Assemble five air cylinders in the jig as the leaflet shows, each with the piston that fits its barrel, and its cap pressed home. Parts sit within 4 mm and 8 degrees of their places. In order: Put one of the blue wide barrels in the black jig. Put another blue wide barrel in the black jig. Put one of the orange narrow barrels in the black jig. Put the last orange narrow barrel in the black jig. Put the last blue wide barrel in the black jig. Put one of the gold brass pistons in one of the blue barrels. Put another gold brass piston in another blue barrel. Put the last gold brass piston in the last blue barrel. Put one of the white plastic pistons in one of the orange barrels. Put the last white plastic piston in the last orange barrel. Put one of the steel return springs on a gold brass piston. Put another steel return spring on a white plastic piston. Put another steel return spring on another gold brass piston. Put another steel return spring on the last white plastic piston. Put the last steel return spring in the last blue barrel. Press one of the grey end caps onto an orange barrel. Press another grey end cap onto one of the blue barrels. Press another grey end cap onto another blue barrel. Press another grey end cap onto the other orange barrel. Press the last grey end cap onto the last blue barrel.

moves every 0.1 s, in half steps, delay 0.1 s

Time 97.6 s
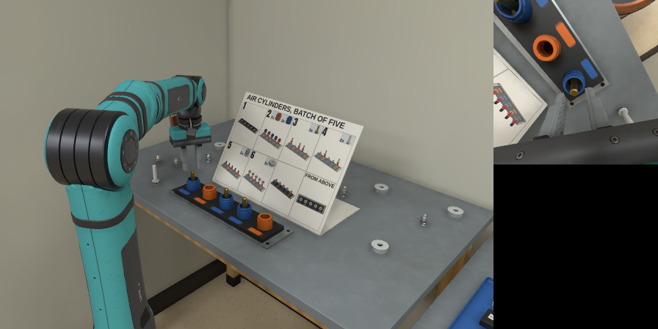C526 R462648542500600500408500461028

R405502545
R395506547
R392506550
R395510549
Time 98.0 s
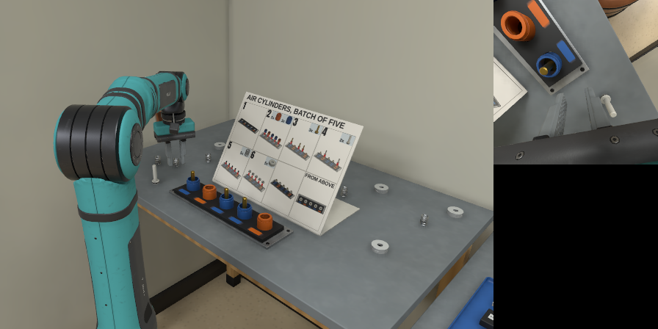C526 R449647549500600500408500461028

R413514541
R437516530
R466510514
R485504505
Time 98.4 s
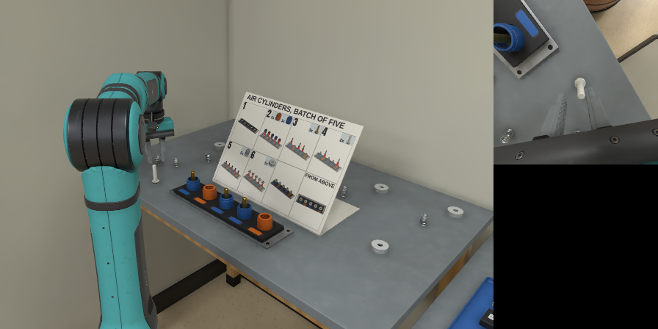C526 R433650556500600499408500461028

hold
hold
R499498497
hold
R499508497
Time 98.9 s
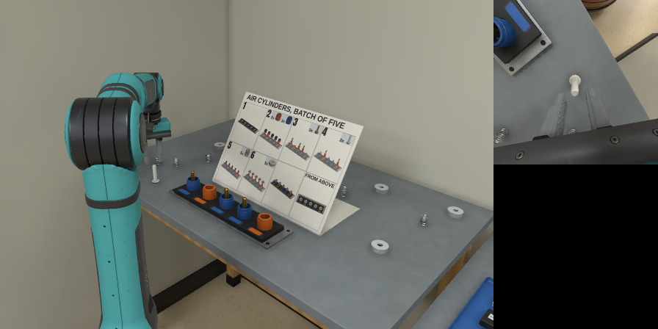C526 R431651557500600500408500461028

R503524499
R503536499
R503538499
R500528500
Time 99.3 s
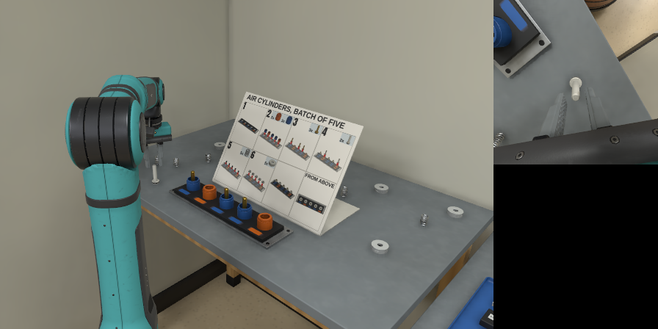C526 R432655558500600500408500461028

hold
hold
R499498497
R499498497502500501478
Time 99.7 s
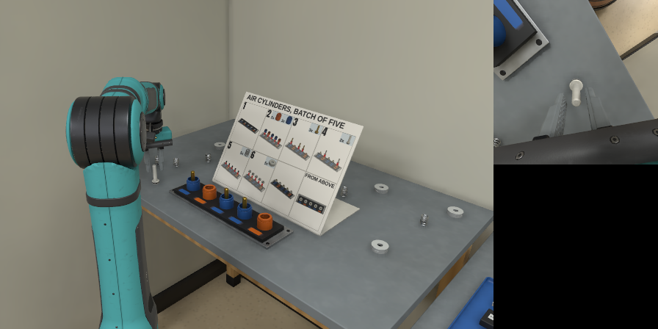C526 R432658558500600500408500461028

hold
hold
hold
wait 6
R502476494
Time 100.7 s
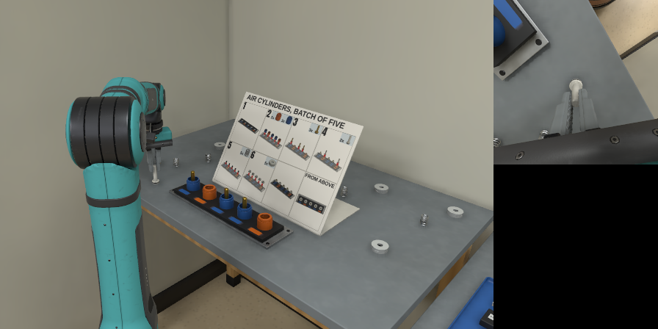C526 R432658558499600500408500461011

R510452487
R533428468
R559420449
R579424431499500497500
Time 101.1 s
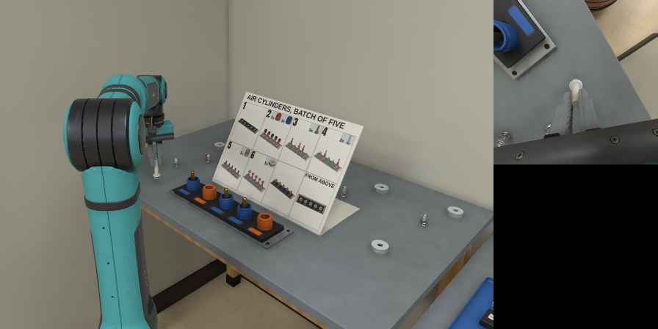C526 R435651555499600500408500461011

R587432422
R592446415
R598460413
R601472410
